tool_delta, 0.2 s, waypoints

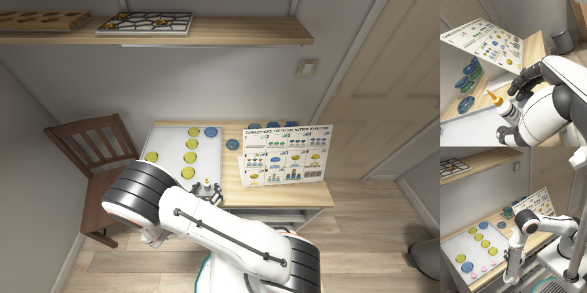R -62 775 388, 17 36 92, 98 0 -18, 65, tips 22 23 177, 33 110 178, 9 110 178, -14 57 94, -30 55 85. Base. Head 0 50. Camera 828, 0 77 64, 100 0 0

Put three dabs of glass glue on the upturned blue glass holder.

R499499504t500500500i500500500m500499500r500500500l501500499 B500500500
